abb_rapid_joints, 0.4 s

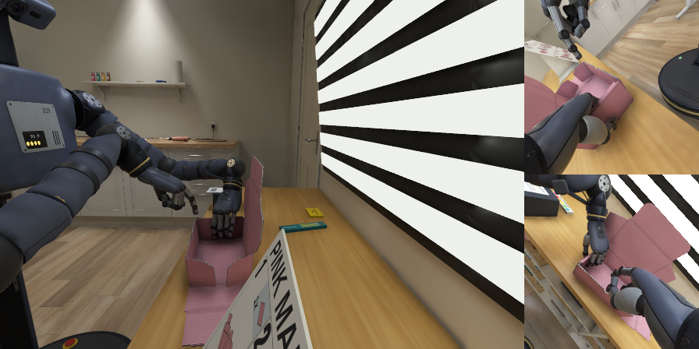R joints 49 24 -65 128 27 -99 59, 427 -14 131, 0 0 -100, 95 32 0, 0, tips 33 77 94, 29 110 121, 5 40 64, -10 37 59, -22 38 54. L joints 42 24 -37 75 77 -90 -73, 534 130 20, -1 0 -100, 20 98 0, 2, tips 22 -57 116, 23 -77 127, 3 -70 125, -13 -64 120, -28 -93 108. Torso joints 655. Base. Camera 653 -605 376, 1 98 -22, 100 -1 2
T_ROB_R: MoveAbsJ [49.3,24.1,-64.6,127.8,27.3,-99.5,59.3], vmax, fine, tool0;
T_ROB_R: g_MoveTo 0.0;
T_ROB_R: Set_thumb [33.0,77.4,94.3];
T_ROB_R: Set_index [28.6,109.7,121.1];
T_ROB_R: Set_middle [5.2,39.8,63.7];
T_ROB_R: Set_ring [-10.0,37.1,59.2];
T_ROB_R: Set_little [-22.1,37.5,54.4];
T_ROB_L: MoveAbsJ [42.1,24.2,-37.0,74.5,77.1,-89.6,-73.4], vmax, fine, tool0;
T_ROB_L: g_MoveTo 1.6;
T_ROB_L: Set_thumb [21.7,-56.9,115.9];
T_ROB_L: Set_index [23.3,-77.0,126.9];
T_ROB_L: Set_middle [2.9,-69.9,125.3];
T_ROB_L: Set_ring [-12.5,-64.2,120.3];
T_ROB_L: Set_little [-27.9,-92.6,108.0];
Set_torso [655.3];
Set_base [0.0,0.0,0.0];

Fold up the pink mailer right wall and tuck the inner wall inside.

T_ROB_R: MoveAbsJ [48.4,25.8,-63.2,127.8,26.1,-100.4,61.7], vmax, fine, tool0;
T_ROB_R: Set_thumb [33.1,78.4,94.9];
T_ROB_R: Set_index [28.4,108.9,121.3];
T_ROB_R: Set_middle [5.2,39.8,63.6];
T_ROB_R: Set_ring [-9.7,37.1,59.5];
T_ROB_R: Set_little [-21.8,37.7,54.9];
T_ROB_L: MoveAbsJ [42.9,23.7,-37.6,73.1,77.2,-90.4,-75.5], vmax, fine, tool0;
T_ROB_L: g_MoveTo 0.0;
T_ROB_L: Set_thumb [23.0,-78.4,99.0];
T_ROB_L: Set_index [23.5,-63.2,125.5];
T_ROB_L: Set_middle [4.1,-59.8,122.2];
T_ROB_L: Set_ring [-12.1,-57.6,117.9];
T_ROB_L: Set_little [-27.6,-92.6,108.3];
